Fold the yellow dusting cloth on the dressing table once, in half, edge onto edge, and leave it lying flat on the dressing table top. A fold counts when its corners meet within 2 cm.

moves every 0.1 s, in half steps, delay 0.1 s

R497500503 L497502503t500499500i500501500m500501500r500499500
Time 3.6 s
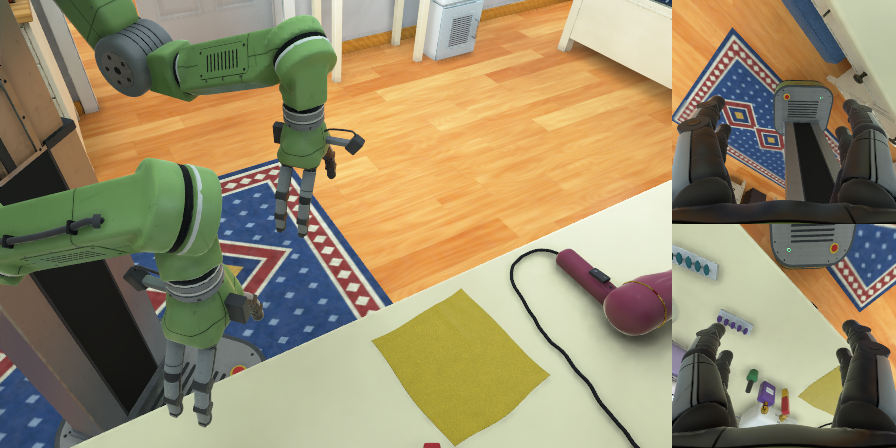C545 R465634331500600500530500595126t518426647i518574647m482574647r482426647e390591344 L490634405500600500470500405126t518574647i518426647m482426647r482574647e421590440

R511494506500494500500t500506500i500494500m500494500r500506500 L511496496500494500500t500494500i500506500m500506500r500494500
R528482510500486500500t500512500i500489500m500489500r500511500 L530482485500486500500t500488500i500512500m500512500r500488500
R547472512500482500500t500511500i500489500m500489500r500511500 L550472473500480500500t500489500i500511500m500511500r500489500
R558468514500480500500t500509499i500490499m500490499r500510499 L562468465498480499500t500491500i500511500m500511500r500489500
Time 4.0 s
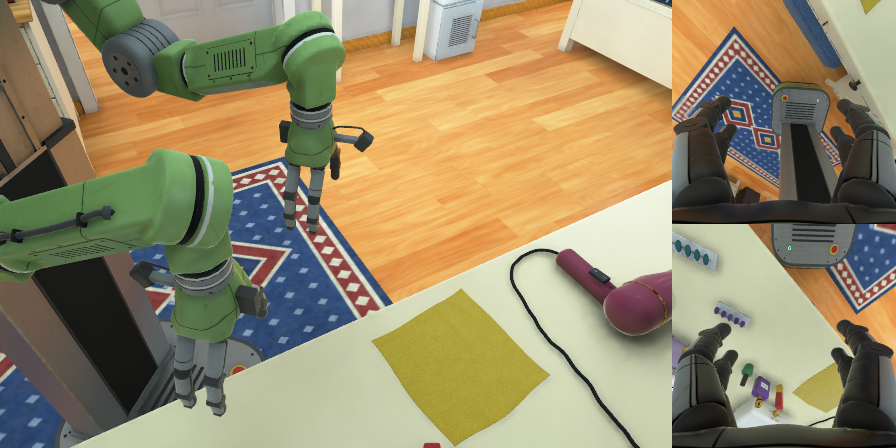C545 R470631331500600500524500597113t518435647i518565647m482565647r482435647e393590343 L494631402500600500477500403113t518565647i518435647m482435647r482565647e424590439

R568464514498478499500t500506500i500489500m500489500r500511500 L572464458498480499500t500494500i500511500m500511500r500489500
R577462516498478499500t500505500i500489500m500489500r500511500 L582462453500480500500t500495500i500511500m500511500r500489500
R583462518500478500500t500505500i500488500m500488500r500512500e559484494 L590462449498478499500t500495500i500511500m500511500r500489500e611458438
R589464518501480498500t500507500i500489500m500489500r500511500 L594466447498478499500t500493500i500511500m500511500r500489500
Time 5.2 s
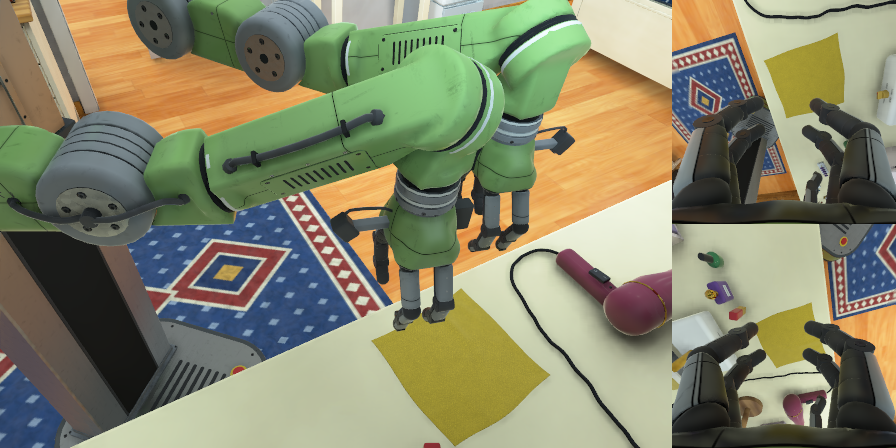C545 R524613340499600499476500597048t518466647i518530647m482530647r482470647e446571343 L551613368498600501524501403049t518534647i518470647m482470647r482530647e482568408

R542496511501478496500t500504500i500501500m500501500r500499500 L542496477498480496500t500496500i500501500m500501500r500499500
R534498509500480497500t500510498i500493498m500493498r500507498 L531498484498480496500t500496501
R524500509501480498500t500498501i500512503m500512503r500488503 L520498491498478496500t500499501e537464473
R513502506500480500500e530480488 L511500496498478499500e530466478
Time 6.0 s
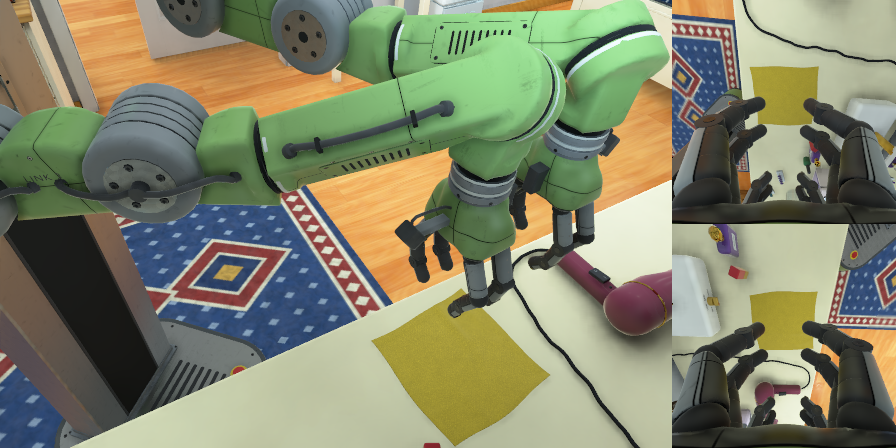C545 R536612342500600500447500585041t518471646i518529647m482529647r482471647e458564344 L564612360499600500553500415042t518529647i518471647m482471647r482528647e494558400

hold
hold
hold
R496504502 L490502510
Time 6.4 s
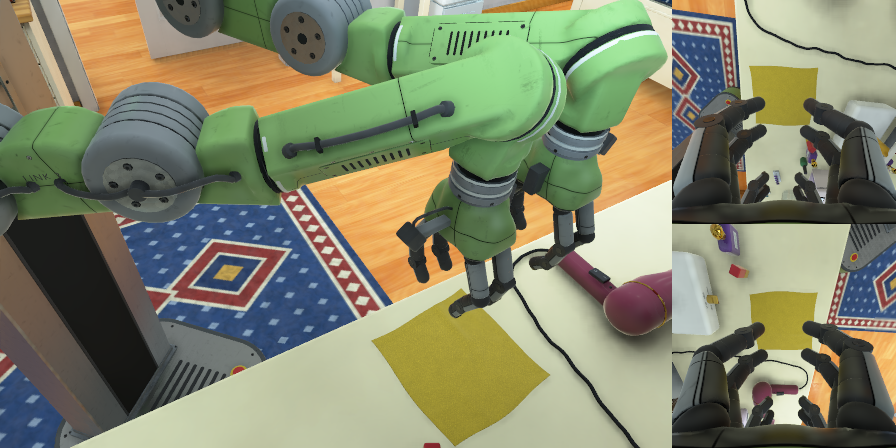C545 R536612342500600500446500584041t518471646i518529647m482529647r482471647e458564344 L564612360500600500554500416042t518529647i518471647m482471647r482528647e494558401

R496512502e514510489 L490510510e513486484
R495524503e516522490 L490522510e514500483
R495536503e516532490 L489536507e514512483
R497546503e516540490 L491544508e514520483
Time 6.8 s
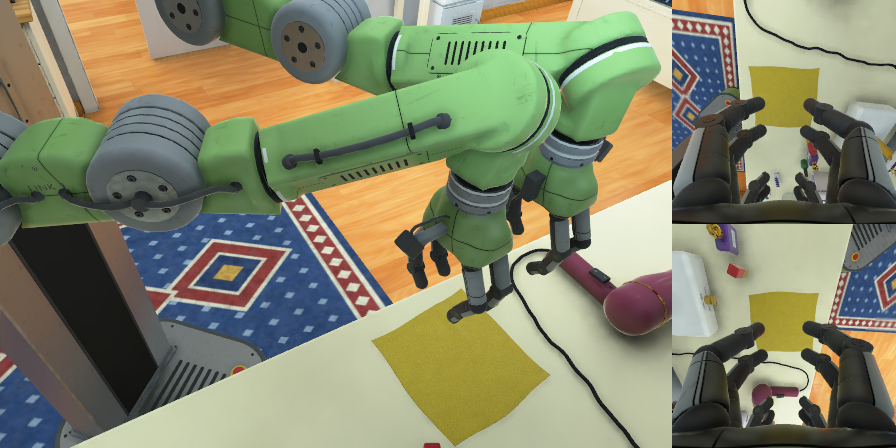C545 R536616342500600500446500584041t518471646i518529647m482529647r482471647e458567344 L564616360500600500554500416042t518529647i518471647m482471647r482528647e494561401

R497554503e514546489 L491552508e513526484
R496562502e514550489 L491560508e513530484
R495556503e514546489 L488554508e511526486
R495546503e514540489 L488544508e511520486
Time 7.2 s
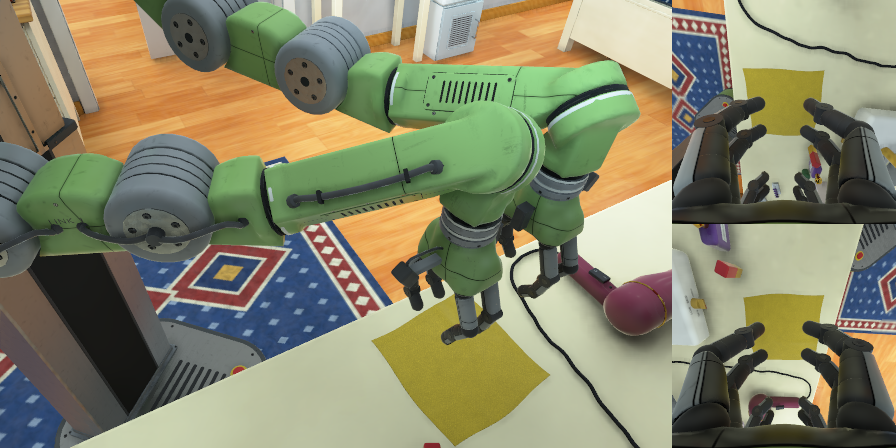C545 R536628342500600500446500584041t518471646i518529647m482529647r482471647e458577344 L564628360499600500554500416042t518529647i518471647m482471647r482528647e495571400

R497540503e514536489 L490540510e511516486
R496538502e514536489 L490540510e513516484
R496538502e514536489 L491538508e513516484
R497542503e514538489 L491540508e511518486
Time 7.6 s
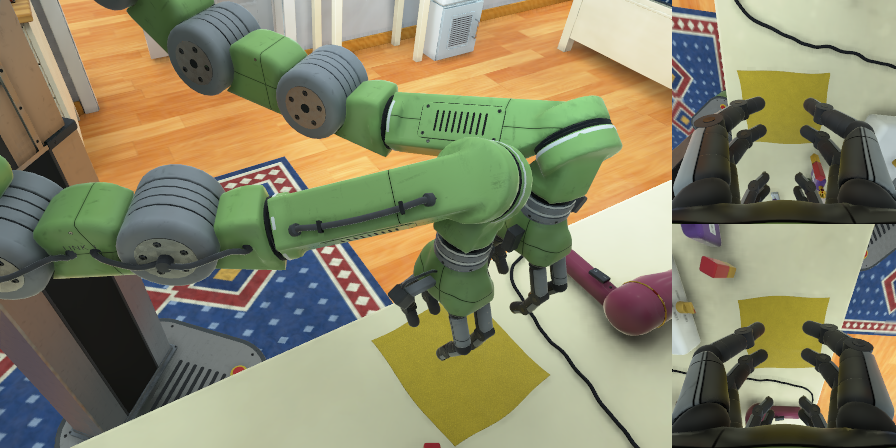C545 R536637342500600500446500584041t518471646i518529647m482529647r482471647e458587344 L564637360500600500554500416042t518529647i518471647m482471647r482528647e495581400

R497546503e514540489 L490544510e511520486
R496542502e513538490 L490542510e511518486
R495540503e513536490 L489538507e511516486
R495540503e513536490 L489538507e511516486
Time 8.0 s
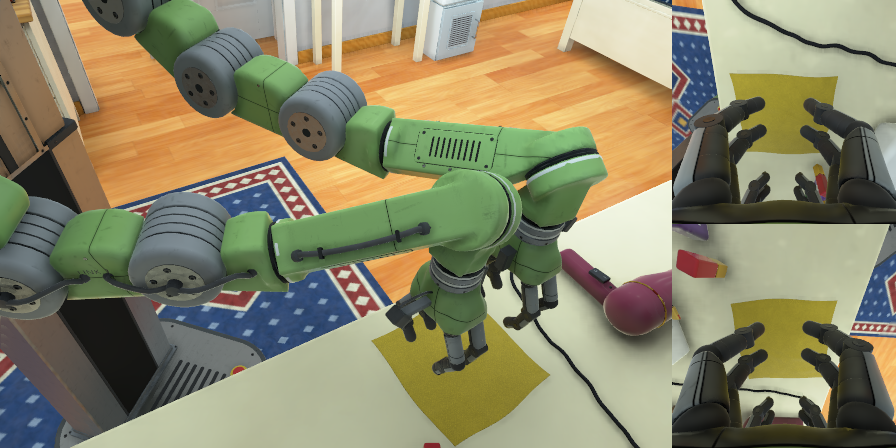C545 R536646342500600500446500584041t518471646i518529647m482529647r482471647e458596344 L564646360500600500554500416042t518529647i518471647m482471647r482528647e495590400

R496540502e513534490 L489538507e511516486
R497538503e513534490 L491538508e511514486
R497534503e513532490 L491534508e511514486
R496528502e513528490 L491526508e511512486
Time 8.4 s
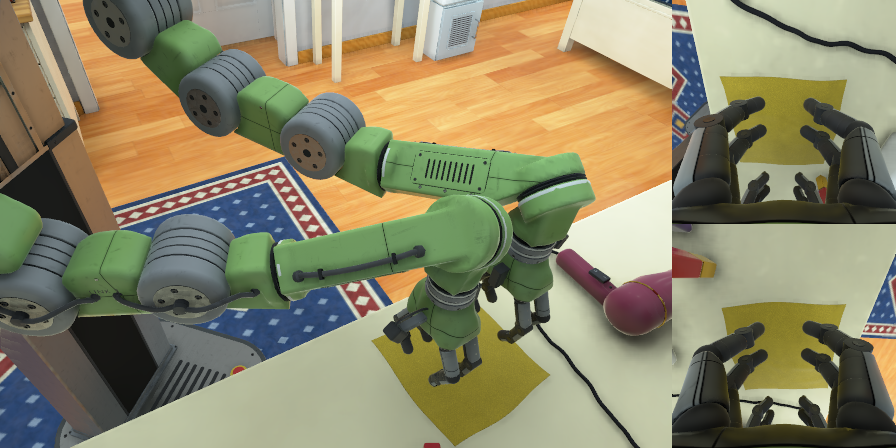C545 R536654342500600500446500584041t518471646i518529647m482529647r482471647e458604344 L564655360500600500554500416042t518529647i518471647m482471647r482528647e495598400

R496516502e513516490 L491514508e511500486
hold
hold
hold
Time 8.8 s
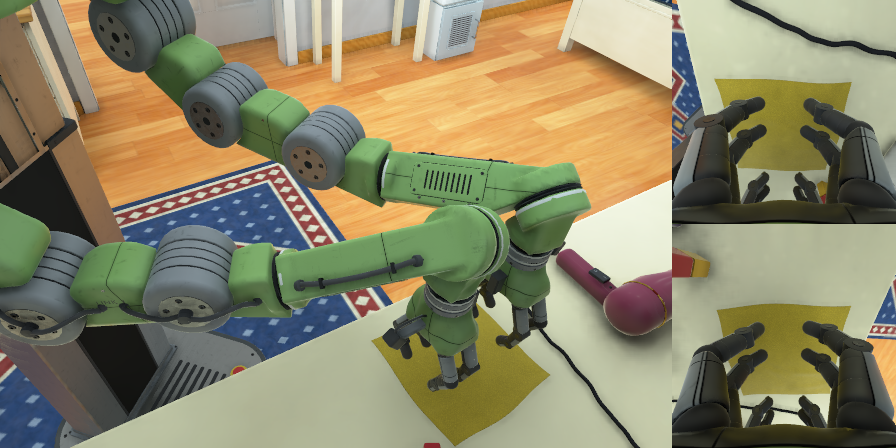C545 R536657342500600500446500584041t518471646i518529647m482529647r482471647e458609344 L564657360500600500554500416042t518529647i518471647m482471647r482528647e495603400

hold
hold
R496520499 L494518511
R494536498 L497534513
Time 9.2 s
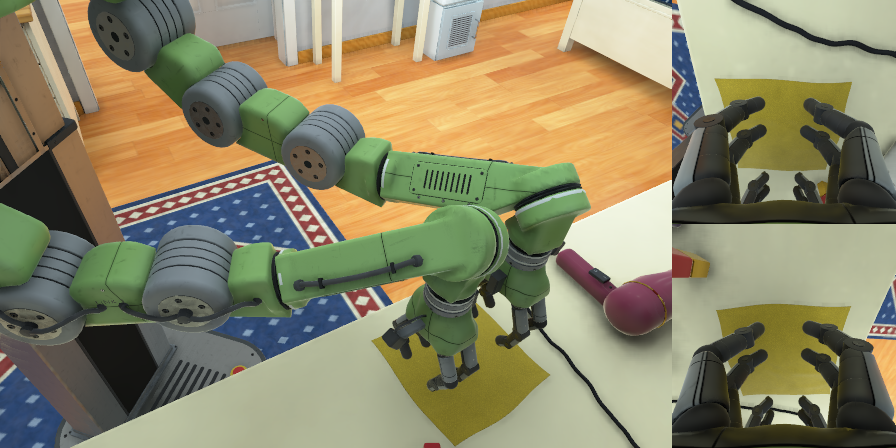C545 R536657342500600500446500584041t518471646i518529647m482529647r482471647e458609344 L564658360500600500554500416042t518529647i518471647m482471647r482528647e495603400

R493544499500498500500 L499540514500498500500
R494542501 L496538512
R496534502 L491532511
R496524502 L487522510
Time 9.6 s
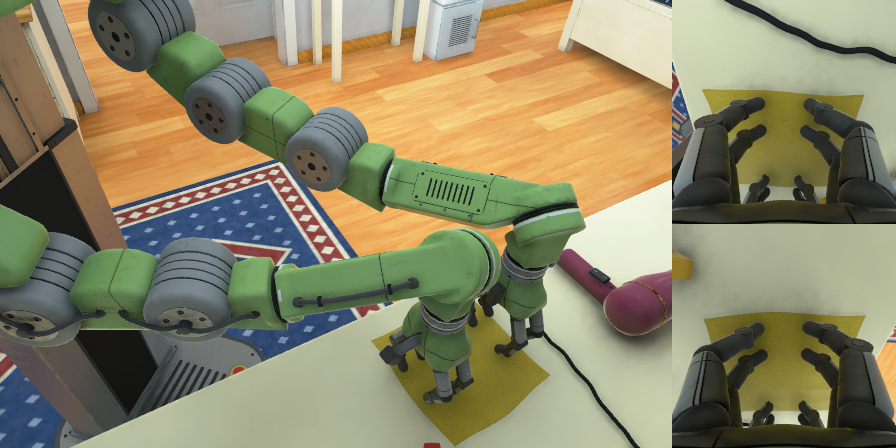C545 R535666341500600500445499584041t518471646i518529647m482529647r482471647e457614344 L566666361499600500555501416042t518529647i518471647m482471647r482528647e496604400

R496516502 L488512508
R496514502 L488510508
R496514502
L488510508502500501500r500501500
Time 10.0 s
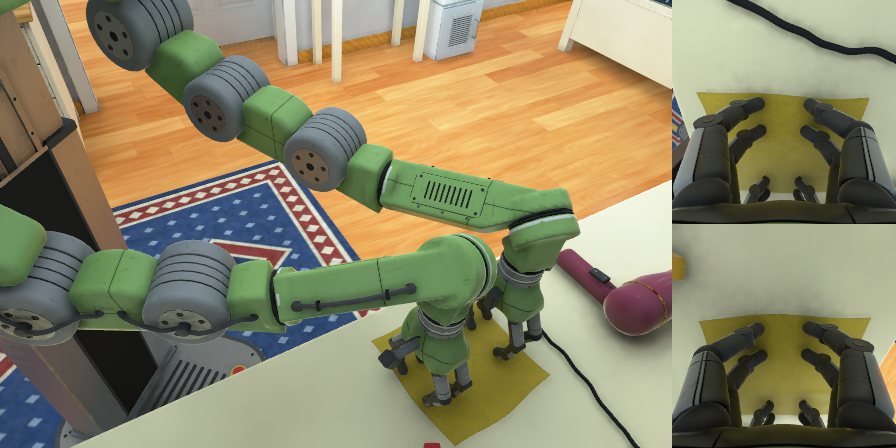C545 R535668342500600500446500584041t518471646i518529646m482529647r482471647e457615344 L566668361500600500555500416042t518529647i518471646m482471646r482528647e496605401

hold
hold
R496512502 L487508510
R496510502t500502500i500498500m500497500r500502500 Lt500497500i500502500m500503500r500498500
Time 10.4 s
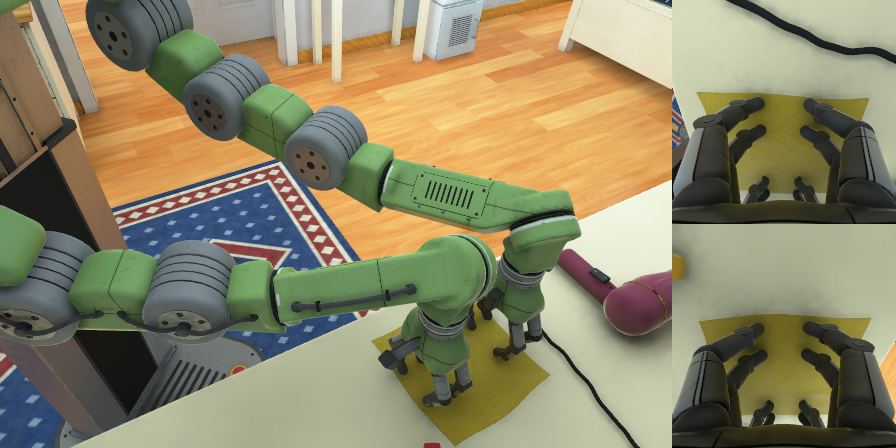C545 R535668341500600500446500584041t518471646i518529646m482529647r482471646e457615343 L566668361500600500555500416042t518528647i518471646m482471646r482528646e496604400

Rt500504500i500496500m500495500r500505500 L487506510t500495500i500505500m500505500r500496500
Rt500504500 Lt500495500r500496500
Rt500504500i500496500m500495500r500505500 Lt500495500i500504500m500505500r500496500
Rt500504500i500496500m500495500r500504500 Lt500495500i500504500m500505500r500496500
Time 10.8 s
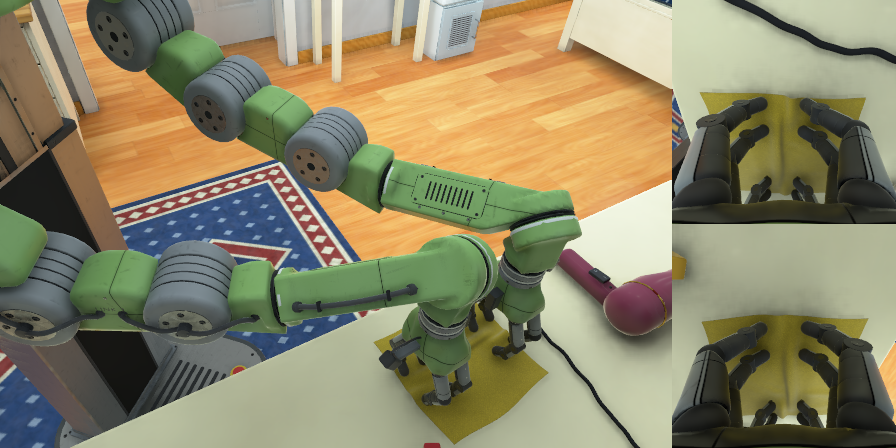C545 R536668341500600500446500584035t518475646i518526646m482525646r482475646e457615343 L566668361500600500555500416034t518524647i518474646m482475646r482525646e496604400

Rt500504500m500495500r500504500 Lt500495500i500504500r500496500
Rt500504500i500496500m500495500r500504500 Lt500495500i500504500m500504500r500496500
Rt500504500m500496500r500504500 Lt500495500i500504500m500504500r500496500
Rt500504500i500497500m500496500r500504500 Lt500495500i500504500m500504500r500496500
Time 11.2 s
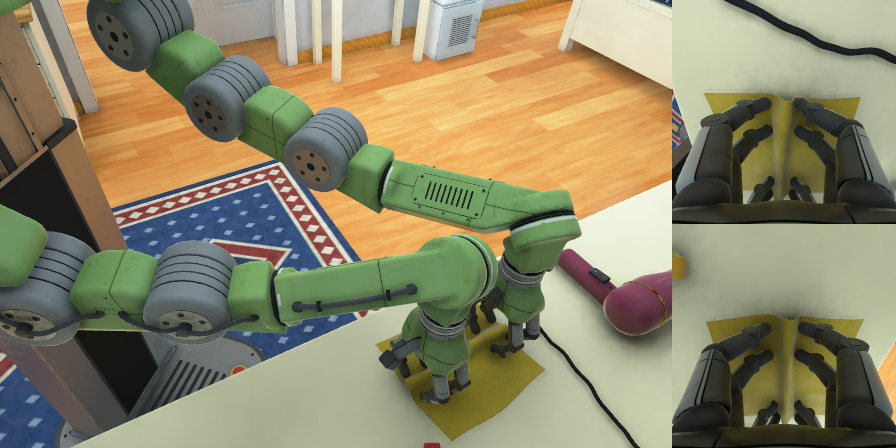C545 R536668341500600500446500584026t518480646i518523646m482519646r482479646e457615343 L566668361500600500555500416024t518518646i518479646m482479646r482520646e496604400

Rt500504501i500497501m500496501r500504501 Lt500496500i500504500m500504500r500496500
Rt500504501i500497501m500496501r500504501 Lt500496500i500504500m500504500r500496500
Rt500504500i500497500m500495500r500504500 Lt500496500m500504500r500496500
Rt500506500i500496500m500494500r500505500 Lt500496500i500504500m500504500r500496500
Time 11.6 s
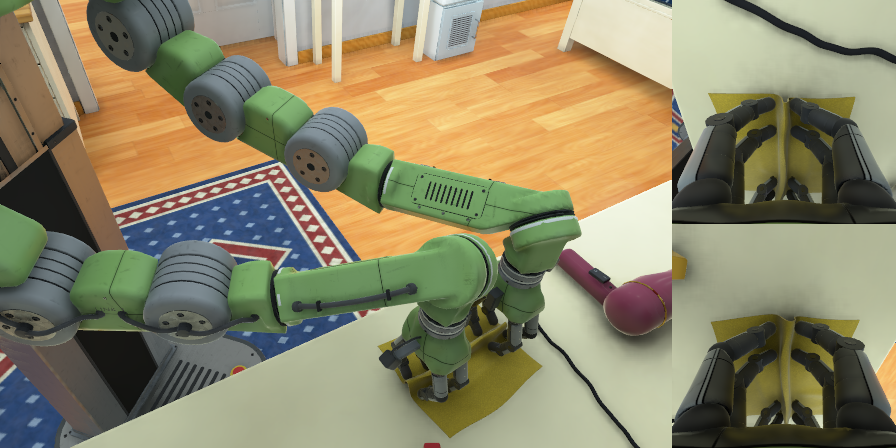C545 R536668341500600500446500584018t518485647i518519646m482515647r482484647e457615344 L566668361500600500555500416013t518512646i518483646m482484646r482516646e496604400

Rt500505500i500496500m500494500r500505500 Lt500496501i500503501m500504501r500496501
Rt500505500i500496500m500495500r500505500 Lt500496501i500503501m500504501r500496501
Rt500505500i500496501m500495500r500505500 Lt500496500i500504500m500504500r500496500
Rt500505500i500496501m500495500r500505500 Lt500495500i500505500m500506500r500495500
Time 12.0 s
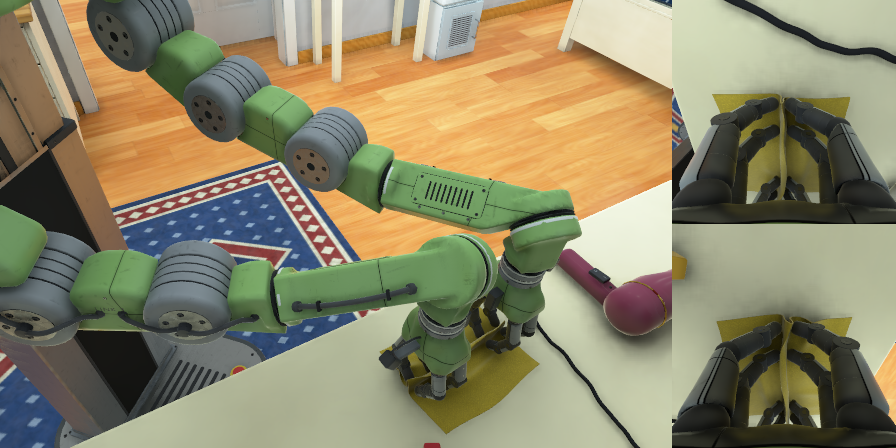C545 R536668341500600500446500584007t518491646i518515646m482509647r482490646e457615344 L566668361500600500555500416005t518507647i518487647m482489647r482511647e496604400

Rt500504500i500496500m500495500r500505500 Lt500495500i500505500m500505500r500495500
Rt500505500i500495500m500494500r500506500 Lt500495500i500505500m500505500r500495500
Rt500505500i500495500m500498499r500501499 Lt500499499i500506499m500506499r500494499
R495512503499500502500i500494500r500501499 Li500502499m500507499r500493499
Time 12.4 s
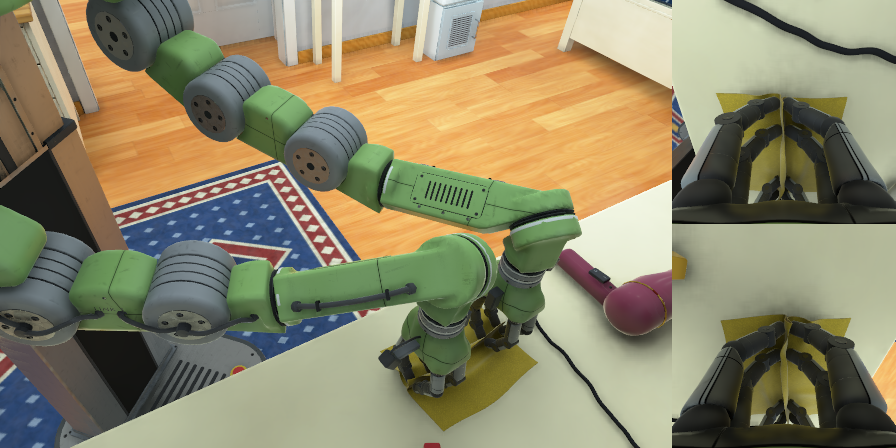C545 R536667341501600500446500584000t518496647i518512647m482508648r482491648e457615344 L566667361500600500555500416001t518505648i518488648m482492648r482508648e496604400

Rt500503499i500497499m500495498r500504498 Lm500503499r500495499
Rt500515492i500479490m500478489r500522490 Lt500484492i500520490m500520489r500480489
Rt500526483i500464477m500463475r500538476 Lt500473484i500536478m500536475r500464475
Rt500534474i500454464m500453461r500547462 Lt500465475i500546464m500546461r500454461
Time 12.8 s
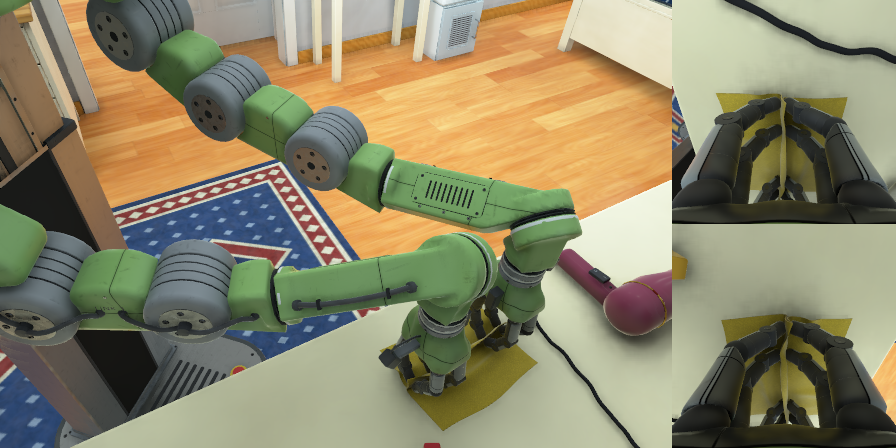C545 R536668341500600500446500584000t518496647i518511647m482507647r482491647e457615344 L566668361500600500555500416000t518505647i518489647m482492648r482507647e496604400

Rt500533475m500453462r500547463 Lt500466476i500546465m500546463r500455463
Ri500455465
Ri500455466
hold
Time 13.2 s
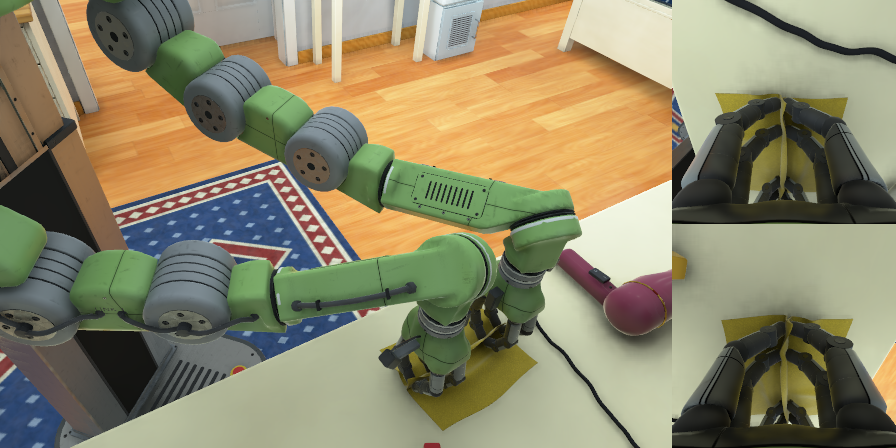C545 R536668341501600500446500584000t518497647i518511646m482507647r482492647e457615344 L566668361500600500555500416000t518504647i518490646m482493647r482507647e496604400

hold
hold
hold
R496498502 L488494508500500500500
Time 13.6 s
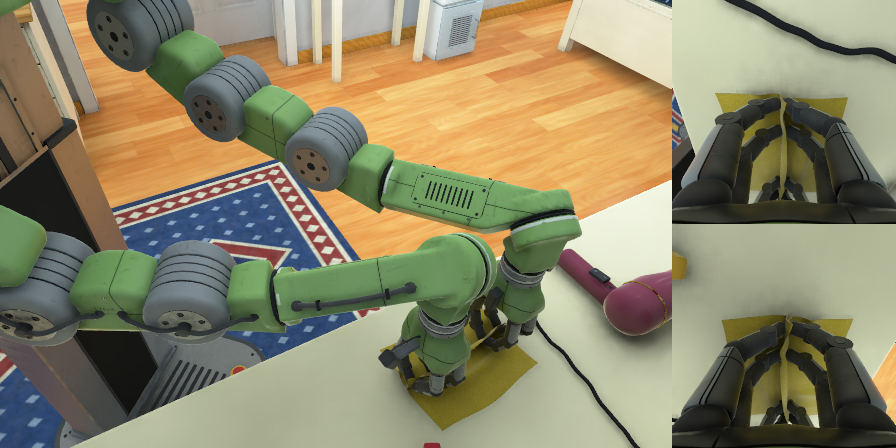C545 R536668341501600500446500584000t518497647i518511646m482507647r482492647e457615344 L566668361500600500555500416000t518504647i518490646m482493647r482507647e496604400

R497482500497500500500 L489480507498500499500
R502460494494500498500 L494458501495500496500
R503442490492500494500 L497442495491500495500
R505436484489500491500 L500434490486500492500
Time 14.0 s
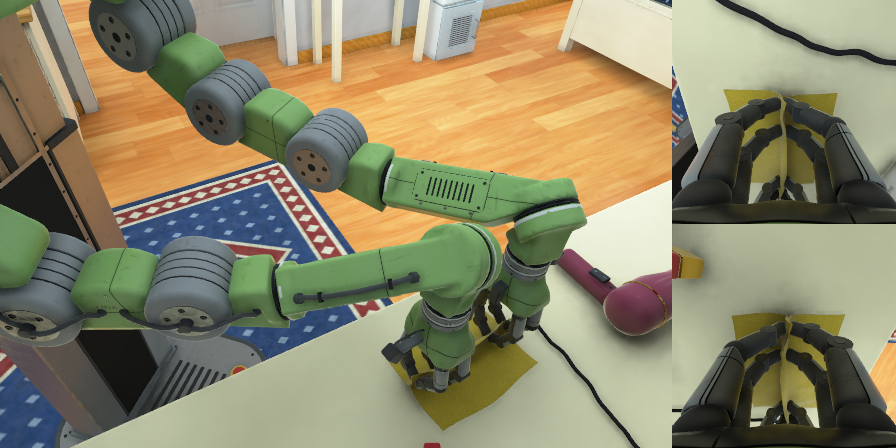C545 R537662340502600497446503584000t518497647i518511646m482507647r482492647e457613344 L567662360501600498555497416000t518504647i518490646m482493647r482507647e496605401

R508438481485500490500 L504436485485500490500
R513444477482500491500 L509446482485500490500
R513456477482500491500 L511454480485500490500
R514470480483500492500 L508468483485500490500
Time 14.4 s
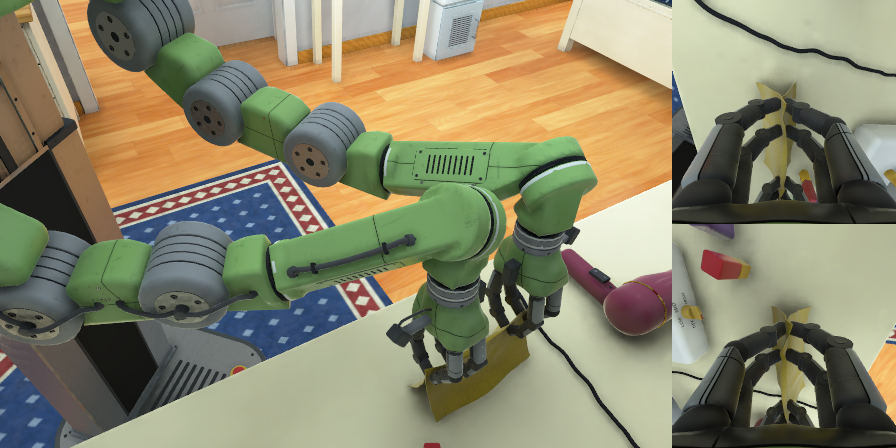C545 R539649335509599487446516583000t518497647i518511646m482507647r482492647e457608345 L570649355508599487554484417000t518504647i518490646m482493647r482507647e496603401

R511482483486500492500 L504482488486500492500
R505490491 L501492496492500494500
hold
L493500505
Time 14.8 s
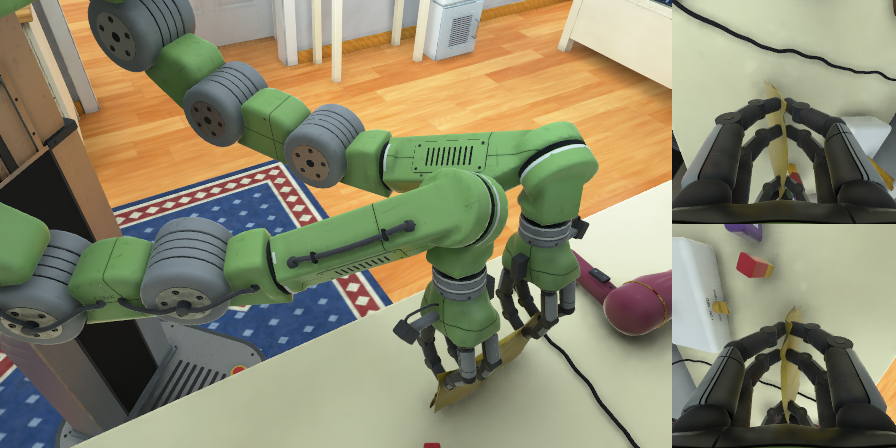C545 R542645332513597480447525581000t518497647i518511646m482507647r482491647e458607345 L572645351513597480553476419000t518504647i518490646m482493647r482507647e495604402

hold
hold
hold
R495502503 L494502508
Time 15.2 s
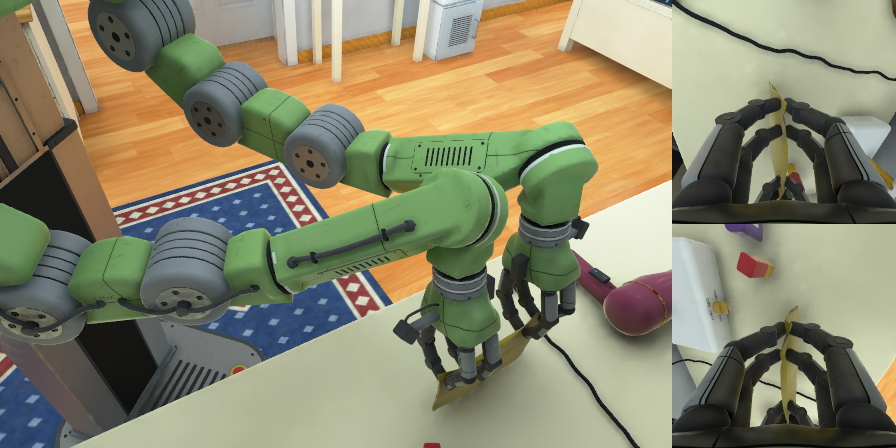C545 R542645332513597479447525581000t518497647i518511646m482507647r482491647e458607345 L572645351513597480553476419000t518504647i518490646m482493647r482507647e495604402

R493504505 L492504509
hold
hold
hold
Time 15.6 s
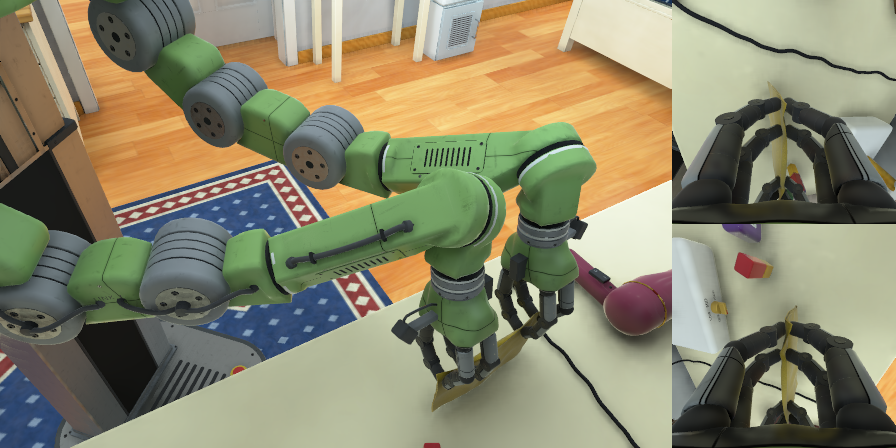C545 R542646332513597479447525581000t518497647i518511646m482507647r482491647e457607345 L572646352513597480553476419000t518504647i518490646m482493647r482507647e495604402

hold
hold
hold
R488512511497500497500 L489510514497500497500
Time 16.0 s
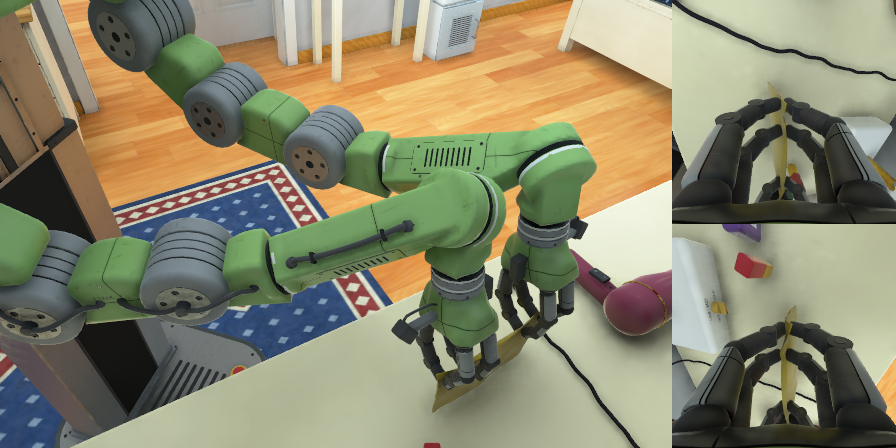C545 R542646332513597480447525581000t518497647i518510646m482507647r482491647e457607345 L572646352513597480553476419000t518504647i518490646m482493647r482507647e495604402

R484524520494500498500 L481522523494500498500
R478534531491500495500 L478536534491500495500
R474540538488500493500 L476542540488500493500
R469548545486500492500 L471548546488500493500
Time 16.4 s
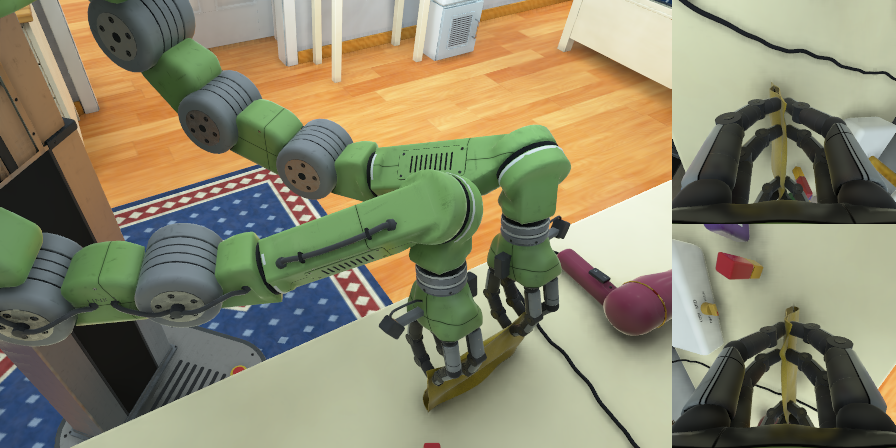C545 R539651336516595475448530580000t518497647i518510646m482507647r482491647e454612348 L569651356516595475553470420000t518504647i518490646m482493647r482507647e492613406

R467548548486500492500 L467548550486500492500
R465548549486500492500 L467548550486502492500i500545466
R465544549486500492500 L467544550486500492500
R468536546486500492500e472524513 L469536547486500492500
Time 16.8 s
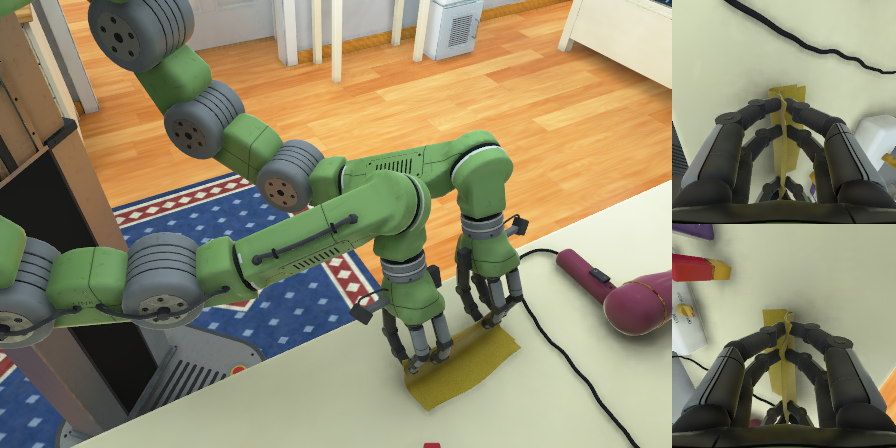C545 R532661346522591466451541577000t518497647i518510646m482506647r482491647e445622353 L563661366522591466550459424000t518504647i518490646m482493647r482507647e481630415

R470526543488500493500 L471528546488500493500
R474516538 L476516540
R478510531 L479510532498500499500
R488504518 L488504518
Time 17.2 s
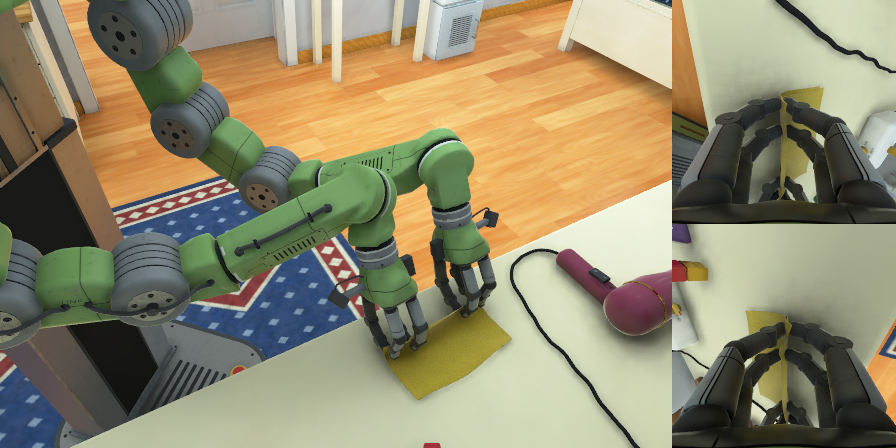C545 R527665354526588460452548574000t518497647i518510646m482506647r482491647e438626357 L557665374526588460548452427000t518504647i518490646m482493647r482507647e471639423

hold
hold
hold
hold
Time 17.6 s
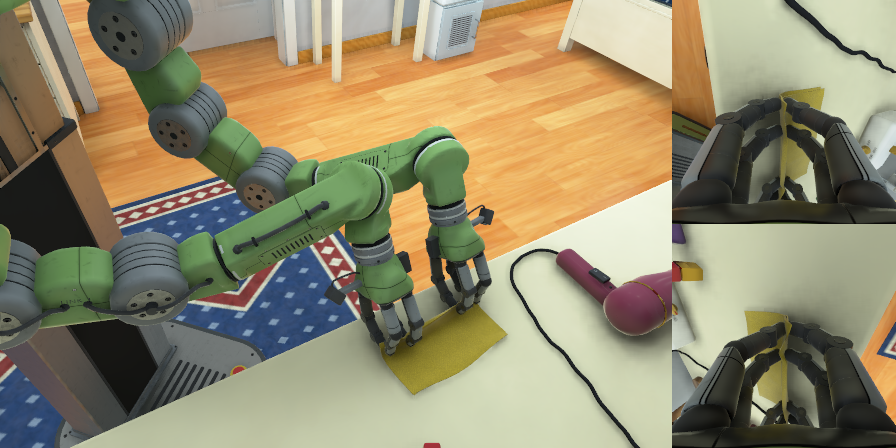C545 R526666356526588460452548574000t518497647i518510646m482506647r482491647e437626358 L556666375526588460548452427000t518504647i518490646m482493647r482507647e470640424

hold
hold
R499500502 L499500504
hold
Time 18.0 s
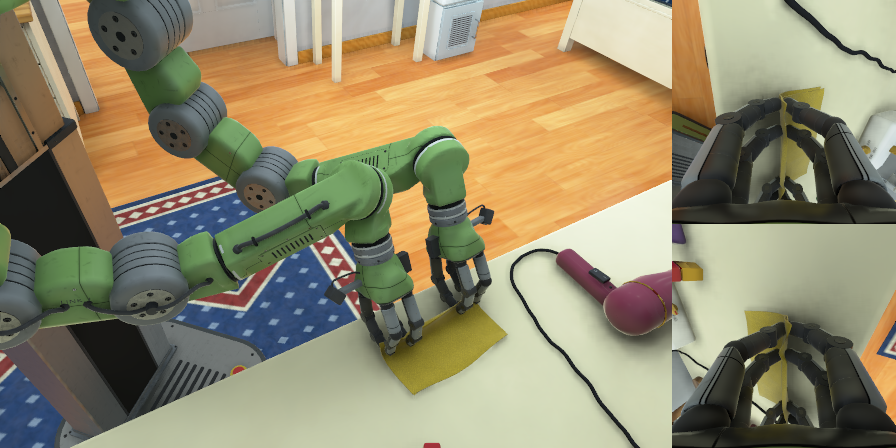C545 R526665356526588460452548574000t518497647i518510646m482506647r482491647e437626358 L556665375526588460548452427000t518504647i518490646m482493647r482507647e470640424

hold
hold
hold
hold
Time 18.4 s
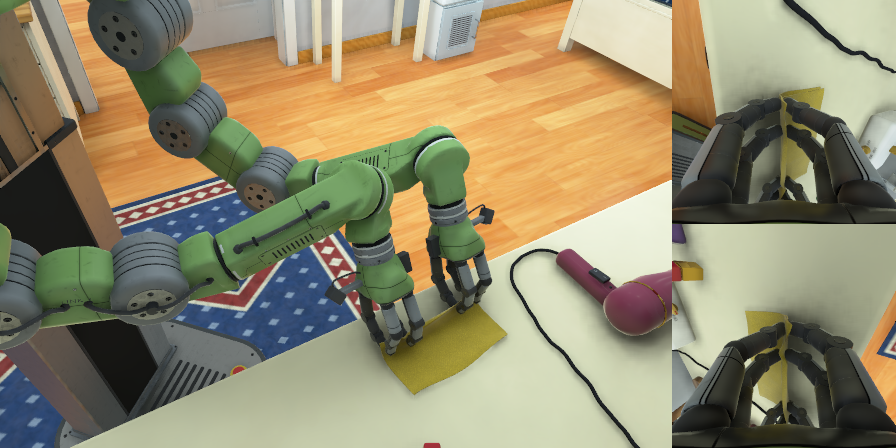C545 R526665356526588460452548574000t518497647i518510646m482506647r482491647e437626358 L556665375526588460548452427000t518504647i518490646m482493647r482507647e470640424

R496500505t501529479i500459470m500458467r500544467 L496502505t500469478i500542470m500542467r500458467
R495502506t501511491i500477487m500478485r500524485 L495502506t500488490i500523486m500522485r500478485
R495502506503500503500t501485499i500505499m500508498r500494498 L495500509503500503500t500513499i500494499m500492498r500508498
R494500508506500505500t501475500i500519501m500522500r500480500 L495500509508500506500t500523500i500481501m500478500r500522500
